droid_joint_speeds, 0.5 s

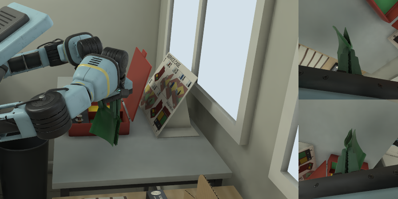R joints 136 19 -82 73 -77 92 120, 594 -62 1031, 8 21 -97, -89 -43 -17, 3. L joints 135 14 -78 84 90 -99 6, 556 17 1033, 22 -6 -97, 88 43 17, 3. Torso joints 333. Base. Camera 438 -1217 1533, 21 91 -36, 98 -20 7

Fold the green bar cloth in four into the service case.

[0.05, 0.05, -0.04, 0.13, -0.09, -0.08, 0.50, 0.99, -0.02, 0.00, 0.03, -0.12, -0.04, 0.06, -0.56, 0.99, 0.000, 0.000, 0.000, 0.000]
